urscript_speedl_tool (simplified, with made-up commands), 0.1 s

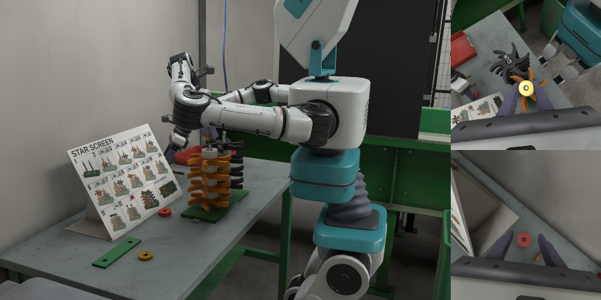R -259 567 1697, -49 87 -8, -16 0 99, 68. L -50 352 1432, 33 91 27, 63 0 -77, 39. Base. Camera 630, 0 27 96, 100 -1 0

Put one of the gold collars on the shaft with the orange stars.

right: speedl(in_tool([0.000, 0.000, 0.000, 0.00, 0.00, 0.00]), a=5)
right: rq_move(120)
left: speedl(in_tool([-0.018, -0.001, 0.043, 0.00, 0.00, 0.00]), a=5)
left: rq_move(253)
set_base([0.000, 0.000, 0.00])
